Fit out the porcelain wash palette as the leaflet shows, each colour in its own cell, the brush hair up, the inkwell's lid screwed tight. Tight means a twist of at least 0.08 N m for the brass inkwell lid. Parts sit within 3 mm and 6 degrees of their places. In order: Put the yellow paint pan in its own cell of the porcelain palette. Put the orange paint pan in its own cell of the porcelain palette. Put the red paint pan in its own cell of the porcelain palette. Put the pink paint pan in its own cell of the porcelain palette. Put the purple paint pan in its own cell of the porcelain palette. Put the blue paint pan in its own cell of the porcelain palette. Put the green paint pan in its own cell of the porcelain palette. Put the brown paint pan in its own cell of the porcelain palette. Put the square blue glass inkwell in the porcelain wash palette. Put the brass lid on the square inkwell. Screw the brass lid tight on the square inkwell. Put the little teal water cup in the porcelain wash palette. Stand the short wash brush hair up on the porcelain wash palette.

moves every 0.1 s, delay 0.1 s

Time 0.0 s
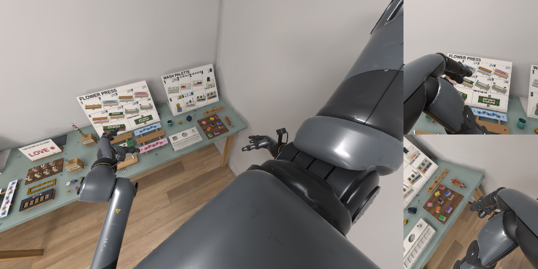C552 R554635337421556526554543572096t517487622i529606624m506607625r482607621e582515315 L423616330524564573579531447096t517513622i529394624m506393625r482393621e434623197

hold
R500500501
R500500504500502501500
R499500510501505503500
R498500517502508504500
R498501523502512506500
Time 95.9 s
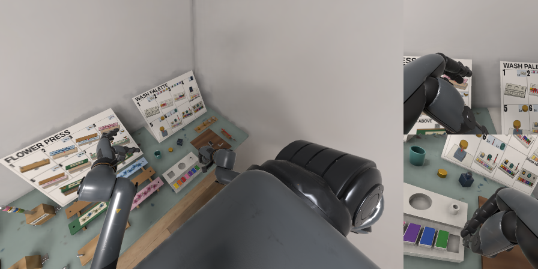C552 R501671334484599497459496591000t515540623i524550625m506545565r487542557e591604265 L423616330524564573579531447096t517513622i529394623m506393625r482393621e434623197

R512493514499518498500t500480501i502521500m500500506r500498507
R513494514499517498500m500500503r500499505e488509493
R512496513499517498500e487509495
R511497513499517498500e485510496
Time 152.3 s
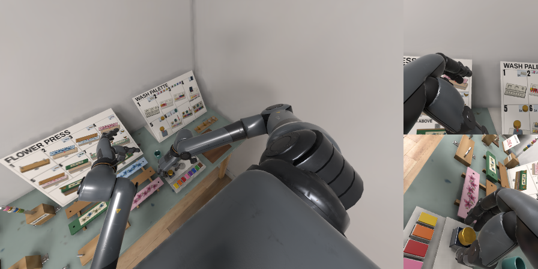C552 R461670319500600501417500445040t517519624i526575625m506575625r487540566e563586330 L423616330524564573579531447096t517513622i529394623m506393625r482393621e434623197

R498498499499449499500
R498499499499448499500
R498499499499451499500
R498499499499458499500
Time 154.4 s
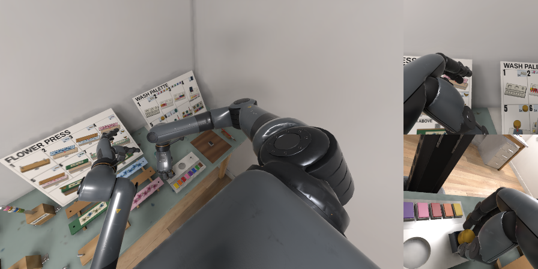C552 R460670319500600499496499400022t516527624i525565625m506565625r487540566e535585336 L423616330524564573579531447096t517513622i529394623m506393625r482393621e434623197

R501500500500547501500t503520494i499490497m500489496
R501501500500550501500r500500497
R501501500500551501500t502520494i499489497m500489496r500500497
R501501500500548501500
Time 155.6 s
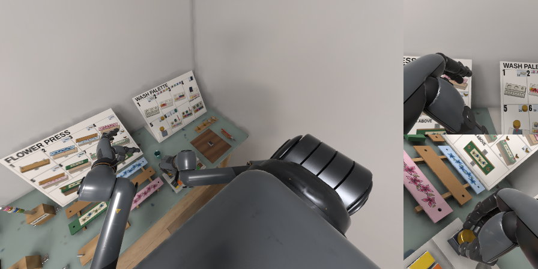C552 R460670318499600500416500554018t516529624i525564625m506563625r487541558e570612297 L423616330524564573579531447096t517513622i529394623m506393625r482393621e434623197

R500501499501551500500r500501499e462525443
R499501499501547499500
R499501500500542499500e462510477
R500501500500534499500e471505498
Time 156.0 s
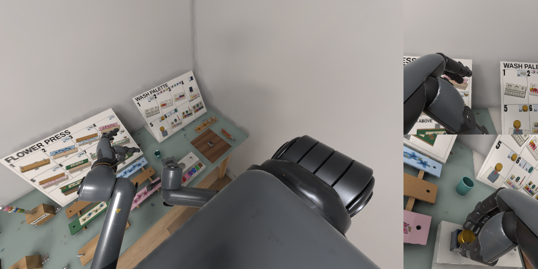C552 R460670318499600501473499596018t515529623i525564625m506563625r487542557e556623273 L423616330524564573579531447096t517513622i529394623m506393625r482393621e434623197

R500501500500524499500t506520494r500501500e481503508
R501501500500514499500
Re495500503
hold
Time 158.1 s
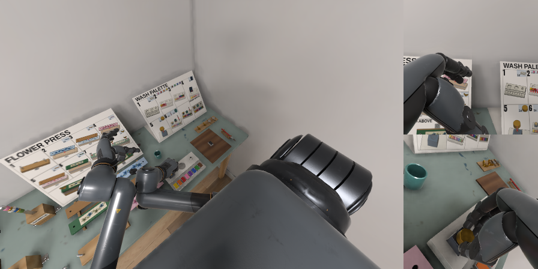C552 R460670318501600501545499589018t516528624i525565625m506561624r486543557e534625272 L423616330524564573579531447096t517513622i529394623m506393625r482393621e434623197

R498500500500494501500t499499500i500501500m500501500
R499500500500486500500t499499500i500502500m500501500
R499500500500475500500t500499500i500502500m500502500
R500500500500465500500t500498500i500503500m500503500
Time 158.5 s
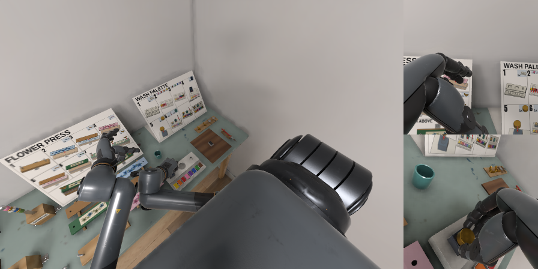C552 R460670318501600501531499595022t515526624i525567625m506562625r486543557e538625273 L423616330524564573579531447096t517513622i529394623m506393625r482393621e434623197

R501499500500455500500t501492499i501508499m500511499r500499504e547492529
R501499500500448500500t501490499m500513499r500498506
R501499500500445500500t501494500m500510500r500498507e550477544
R501499499500446500500r500499505
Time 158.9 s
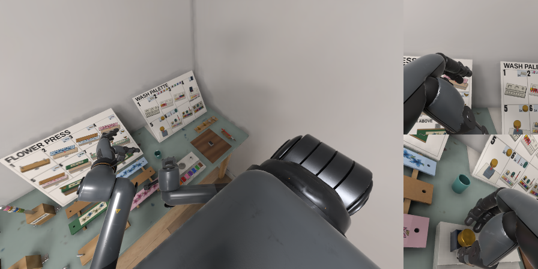C552 R460670318501600501473499596035t516520623i526573624m506571624r487542560e556622284 L423616330524564573579531447096t517513622i529394623m506393625r482393621e434623197

R501499500500451500500m500500501r500499504
R500500500499459501500e521468544
R500499501499470501500r500500502
R500499502500480500500 L500500500
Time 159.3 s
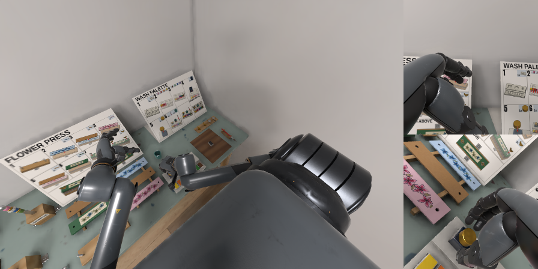C552 R460670318500600501413499550040t516518624i526575624m506575625r487540566e570609303 L423616330524564573579531447096t517513622i529394623m506393625r482393621e434623197

R500499501500490500500
R500499500499497501500
hold
hold
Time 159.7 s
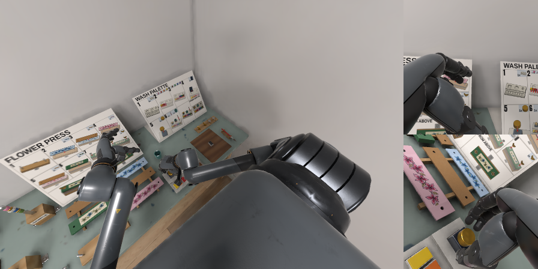C552 R460670318499600501407499538040t516518624i526575624m506575625r487540567e571604309 L423616330524564573579531447096t517513622i529394623m506393625r482393621e434623197

R500501500500500500500t501504500i500499501m500497500
R500502500t501506500i500496501m500495500
Rm500494500
Rt500505500i499494500m500494500
Rt500505500i499493500m500494500
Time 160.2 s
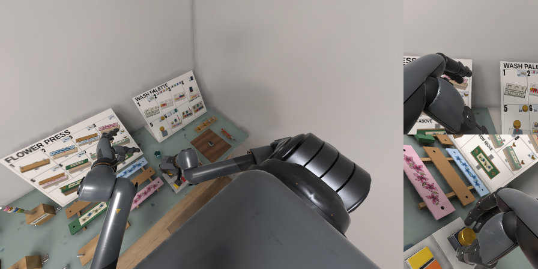C552 R460670318499600501407499538032t517523624i526572625m506571625r487540567e571604309 L423616330524564573579531447096t517513622i529394623m506393625r482393621e434623197

Ri499493500m500494500
Rt500505500i499493500m500494500
Rt500505500i500498500m500494500
Rt500504499i500496499m500498499
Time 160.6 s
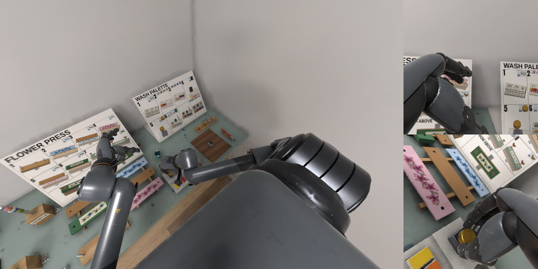C552 R460670318499600501407499538022t517527624i525565625m506564625r487540567e571604309 L423616330524564573579531447096t517513622i529394623m506393625r482393621e434623197

Rt501512496i499493497m500496497r500500498
Rt501514495i499492497m500494496r500500497
R500500500500504500500
R499500500500508500500t502515496i499491498m500493498r500500497
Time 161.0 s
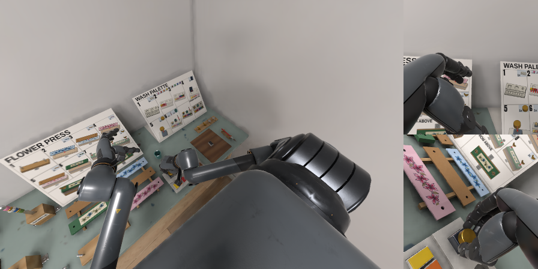C552 R460671318499600501407499538019t517528623i525564625m506563624r487540565e571604309 L423616330524564573579531447096t517513622i529394623m506393625r482393621e434623197

R499500499500513500500r500500497
R500499499500518500500
R500500500500524500500r500500497
R500500500500528500500t504516496m500491497
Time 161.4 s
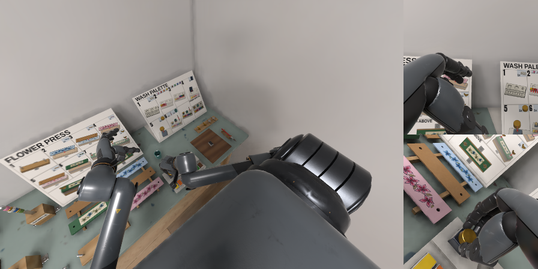C552 R460670318499600500416499554018t515528623i525563625m506564625r487540562e570609302 L423616330524564573579531447096t517513622i529394623m506393625r482393621e434623197

R500500500501529500500t505518495i499491497m500490496r500500497e484519472
R500501500501528499500t506520494i499490497m500489495r500501497
R501501501500526499500i499492498m500488495
R501501500500522500500i500495498m500487494
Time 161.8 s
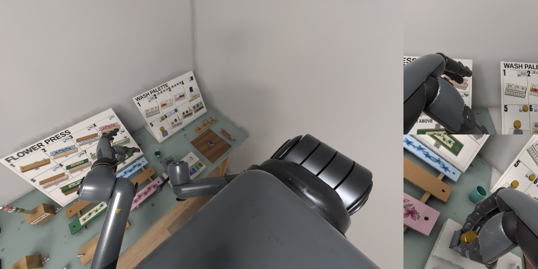C552 R460670318499600501445499584017t516529623i525560624m506565625r487541558e564618291 L423616330524564573579531447096t517513622i529394623m506393625r482393621e434623197

R501501500500516500500r500501499
R502502500500510499500
R502501500500505499500
hold
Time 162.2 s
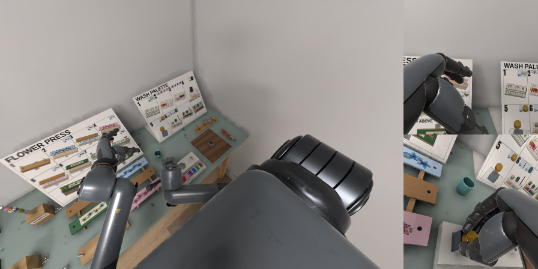C552 R460670318499600501468499595016t516530623i525558623m506566625r487542557e558621284 L423616330524564573579531447096t517513622i529394623m506393625r482393621e435623197

hold
Rt502510498i500499500m500492497
Rt500501500i500501500m500499500
Rt500499500m500501500
R502501500500501500500t500498500i500502500m500501500
Rt500498500i500502500m500502500
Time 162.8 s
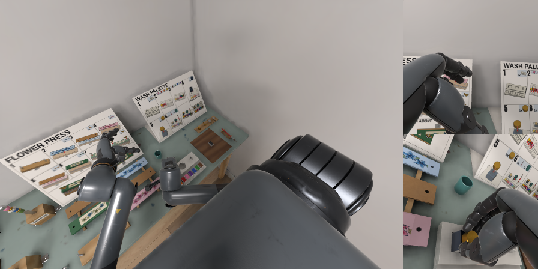C552 R460670318500600501469499595019t516528623i525560623m506567626r486542557e557621283 L423616330524564573579531447096t517513622i529394623m506393625r482393621e435623197

R501500500t500497500i500503500m500503500
R501490500500499500500t500492500i501512501m500508499r500499504
R500479501500498500500t500487500i502519501m500514499r500499505
R497477503501494499500t501489500i502518501m500510499r500499505e500498511
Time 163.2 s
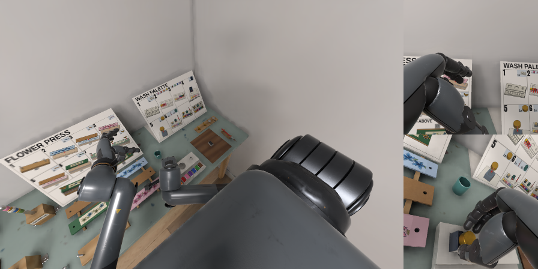C552 R460667318500600501470499595030t516523623i525567624m506572625r487542558e557621283 L423616330524564573579531447096t517513622i529394623m506393625r482393621e434623197

R494481506503490498500i501509500m500505500r500499506
R492484509504486497500i500501500r500499505
R491486511505483496500m500499500
R489487514505482497500r500500502
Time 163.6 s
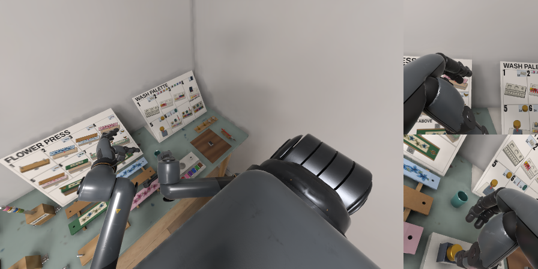C552 R458659321503600506454496589049t517514623i527580624m506580625r487540565e557620289 L423616330524564573579531447096t517513622i529394623m506393625r482393621e434623197

R489489516505482497500
R489493515505482497500
R490496514505482497500
R490497514505482497500e501487523
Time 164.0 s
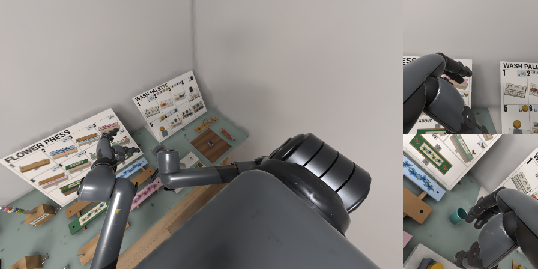C552 R453655328505599515432493572049t517514623i526579624m506580625r487540566e557617298 L423616330524564573579531447096t517513622i529394623m506393625r482393621e434623197

R491498514506483497500e500486524
R490499515505483497500e499487522
R489501516505482497500
R489502516505482497500
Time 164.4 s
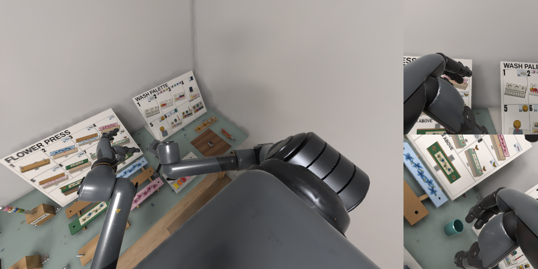C552 R448655335505597524414492551049t517514623i526579624m506579625r487540566e557611308 L423616330524564573579531447096t517513622i529394623m506393625r482393621e434623197

R490504514505482497500
R491505514505482497500
R491507514505482497500
R491509513505483497500
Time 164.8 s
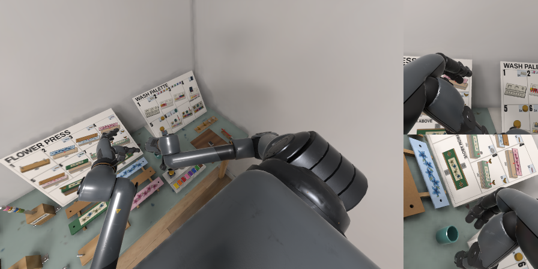C552 R444657342502595532403493525049t517514623i526579624m506579625r487540566e556606316 L423616330524564573579531447096t517513622i529394623m506393625r482393621e434623197

R492510512505483497500
R492511512505483497500
R493513511505483497500
R495511508504486497500
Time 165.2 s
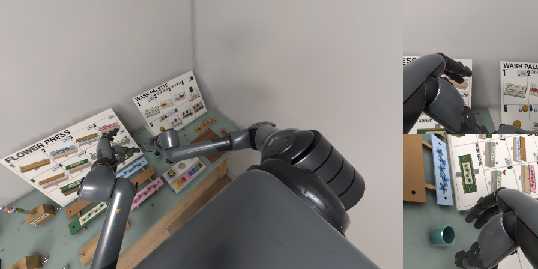C552 R440662347497592540400498499049t517514623i526579624m506579625r487540566e553600323 L423616330524564573579531447096t517513622i529394623m506393625r482393621e434623197

R496507506502491498500
R498504503501495499500
hold
hold
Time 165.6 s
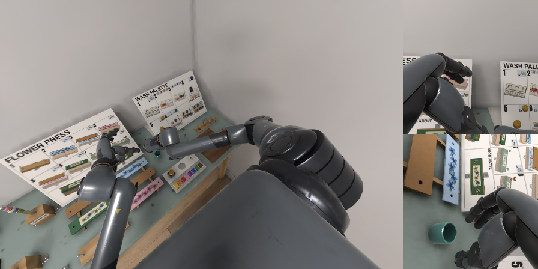C552 R439665349495591542401501486049t517514623i526579624m506579625r487540566e550597327 L423616330524564573579531447096t517513622i529394623m506393625r482393621e435623197

R500499500
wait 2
R509492489495499500500
R520484478489498498500
R529485469485497497500
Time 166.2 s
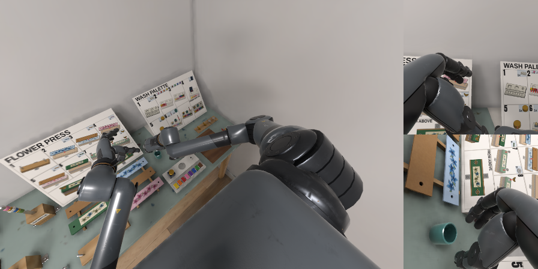C552 R440664347494592539401500486049t517514623i526579624m506579625r487540566e552595327 L423616330524564573579531447096t517513622i529394623m506393625r482393621e435623196

R533491463483497497500
R535501461482497497500e525476505
R533509463482496496500e520479504
R527514471485497497500e513486501
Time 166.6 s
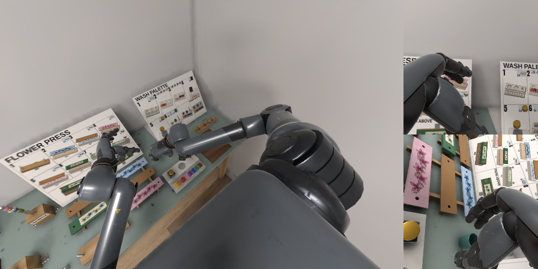C552 R453660332497598517402500482049t517514623i526579624m506579625r487540566e563586330 L423616330524564573579531447096t517513622i529394623m506393625r482393621e434623197

R519515480489498498500e507493500
R510509489493499498500
R503503496
hold
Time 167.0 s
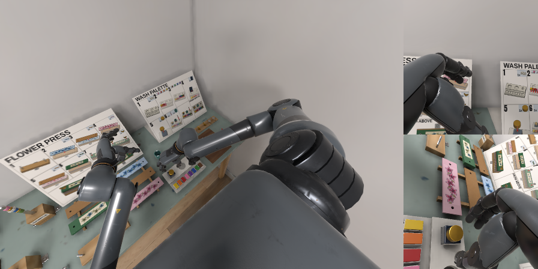C552 R462665322500600501402500478049t517514623i526579624m506579625r487540566e567582330 L423616330524564573579531447096t517513622i529394623m506393625r482393621e434623197

hold
R500501493t500503500i500497500m500497500
R500502487t500504500i500498500m500498500
R500505490t500510499i500496500m500496499r500500498
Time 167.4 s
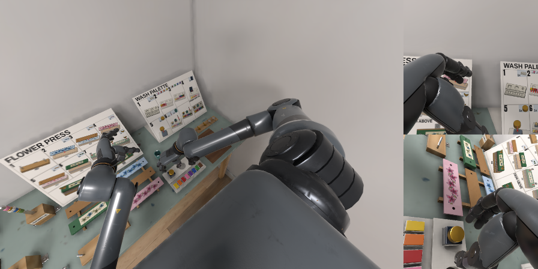C552 R462665321500600500402500478048t517514623i526578624m506579625r487540566e567582330 L423616330524564573579531447096t517513622i529394623m506393625r482393621e434623197

R500508497t500501500i500499500m500499500r500500501
R500511499t500507499i500496499m500496499r500500499
R500510500t500497500i500501500m500500501r500500501
R500506500
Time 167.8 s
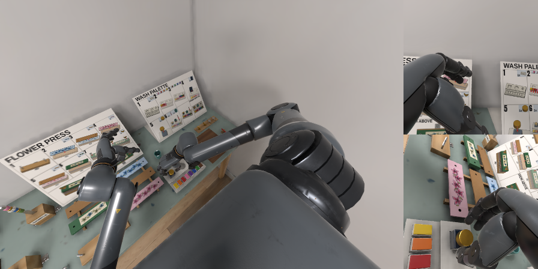C552 R462668318500600500402500478039t517520623i526575624m506576624r487540566e567585329 L423616330524564573579531447096t517513622i529394623m506393625r482393621e434623197

Rt500496501
Rm500501500
hold
Rt500503500i500498500m500496499
Rt500506500i500496500m500495500
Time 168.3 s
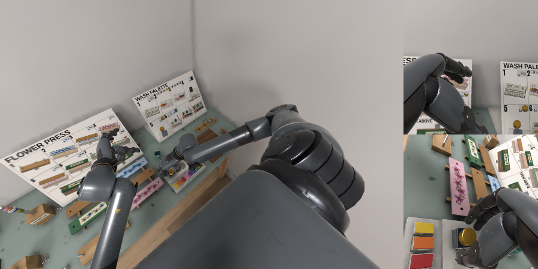C552 R462670318500600500402500478042t517517624i526576624m506576625r487540566e566586328 L423616330524564573579531447096t517513622i529394623m506393625r482393621e434623197

Ri500496500m500495500
Rt500505500i500496500m500501500
Rt500504500i500496500m500501499
Rt500504500i500496500
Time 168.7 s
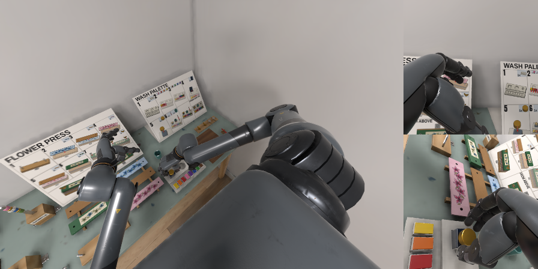C552 R462670318500600500402500478033t517523624i526572624m506574625r487540566e567586328 L423616330524564573579531447096t517513622i529394623m506393625r482393621e434623197

Rt500504500i500501500
Rt500504500
Rt500504500i500502500
Rt500504500
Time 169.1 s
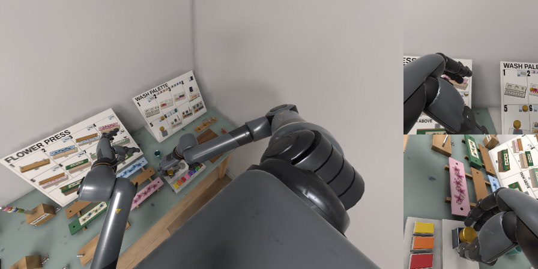C552 R462670318500600500402500478029t517528624i526572625m506575624r487540566e567586328 L423616330524564573579531447096t517513622i529394623m506393625r482393621e434623197

Rt500504500
Rt500504500
Rt500504500
Rt500504500
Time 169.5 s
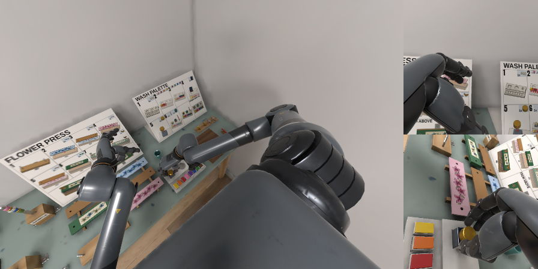C552 R462670318500600500402500478024t517533624i526572625m506575624r487540566e567586328 L423616330524564573579531447096t517513622i529394623m506393625r482393621e434623197

Rt500504500
Rt500501499i500499500
Rt500504498i500497500m500498500r500500499
Rr500500497
Rm500498500
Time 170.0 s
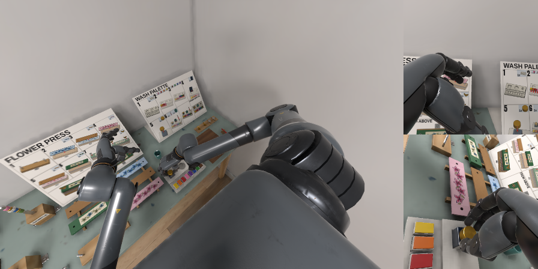C552 R462670318500600500402500478022t517535623i526572625m506575624r487540566e566586328 L423616330524564573579531447096t517513622i529394623m506393625r482393621e434623197

Ri500497499r500500497
Rt501504499i500496499m500498500r500500497
Rt501506498m500497499
Ri500496499r500500497
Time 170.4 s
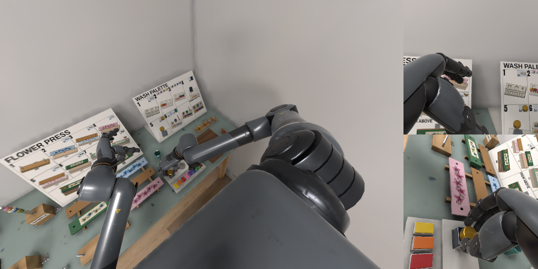C552 R462670318500600500402500478020t517535623i526571624m506574624r487540563e567586328 L423616330524564573579531447096t517513622i529394623m506393625r482393621e434623197

Rr500500497
R498500499
R497500499r500501498
R497500499r500501498
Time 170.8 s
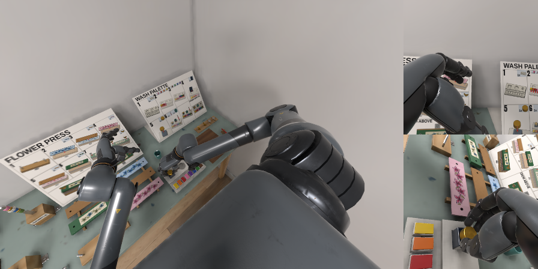C552 R461670318500600500402500478020t517535623i526571624m506573624r487540559e566586328 L423616330524564573579531447096t517513622i529394623m506393625r482393621e434623197

R497501499t501507498
Rt501509498i500496500r500501499
R498501500t501511497m500498500r500501499
Rt501512497i500495500
Ri500495499r500501499
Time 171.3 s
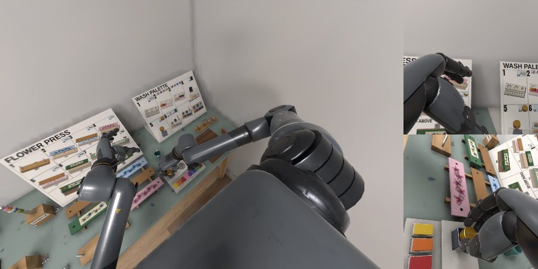C552 R461670318500600500402500478019t517535623i526570625m506572624r487542557e565587328 L423616330524564573579531447096t517513622i529394623m506393625r482393621e434623197

R498501500500499500500t501509497i500497499
Rt500503499i500499500m500499500
Rt500499500i500501500m500501500r500499501
Rt500499500i500502500m500502500
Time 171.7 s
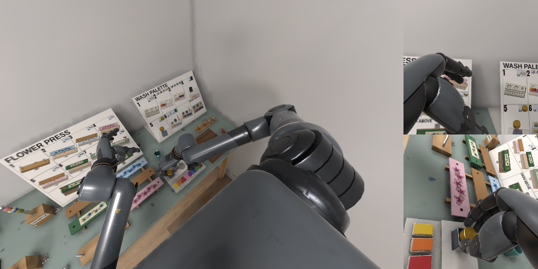C552 R461670318500600500403500478020t517534623i526570625m506572624r486543556e565586329 L423616330524564573579531447096t517513622i529394623m506393625r482393621e434623197

Rt500499500i500503500m500503500
Rt500498500i500503500m500503500
R499499500t500493500i501506500m500506500r500500501
R500490500t500482499i501510500m500511500r500499505
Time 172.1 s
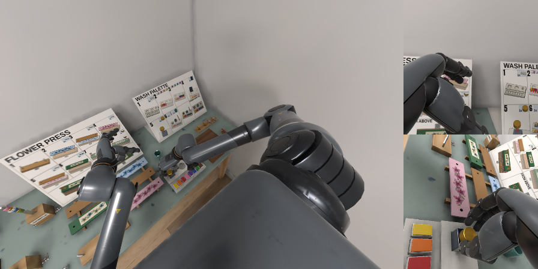C552 R461670318500600500403500478027t517531624i526573625m506575624r487542557e565586329 L423616330524564573579531447096t517513622i529394623m506393625r482393621e434623197

R499479501t500479499i501507500m500508500r500498506
R495474506503501501500t500488500i500503500m500504500r500498506
R490473514507502502500t500497500i500499500m500498500r500500505
R482477523510502502500m500497501
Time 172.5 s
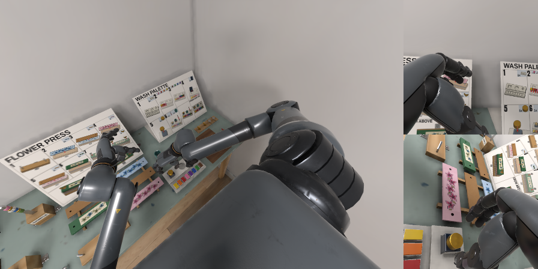C552 R459661320499600503402500479053t517512623i527581625m506583624r487540563e566583330 L423616330524564573579531447096t517513622i529394623m506393625r482393621e434623197

R476483532513502502500m500496500
R472492537514503502500m500498500r500500501
R472501538514503503500
R474511536515503503500
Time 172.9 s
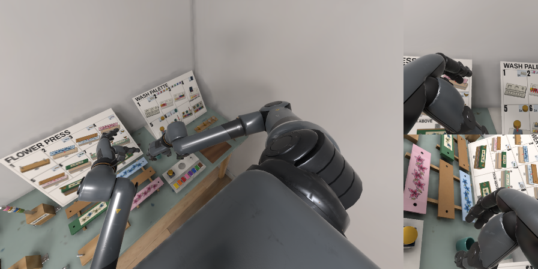C552 R449656335497597522402501482049t517514623i527580625m506580624r487541566e561585331 L423616330524564573579531447096t517513622i529394623m506393625r482393621e434623197

R477519532514503503500
R483521523511502503500
R488519515509501502500
R494512507
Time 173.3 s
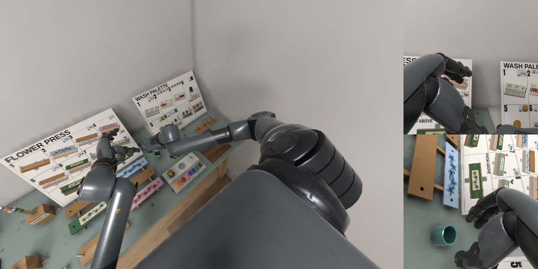C552 R440663348495592539401500486049t517514623i527580625m506580624r487540566e552593329 L423616330524564573579531447096t517513622i529394623m506393625r482393621e434623197

hold
R501501500
hold
R500501499t500497500i500502500m500502500
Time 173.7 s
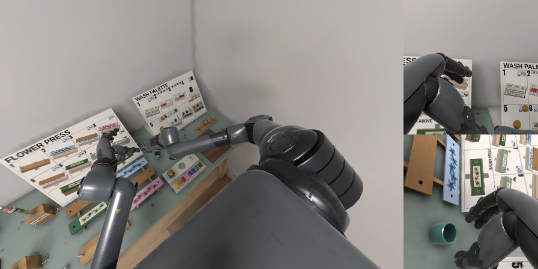C552 R439665349494591542401500486049t517514623i527580625m506580624r487540566e550596327 L423616330524564573579531447096t517513622i529394623m506393625r482393621e434623197

R498507498
R497514496
R498516496
R499514497
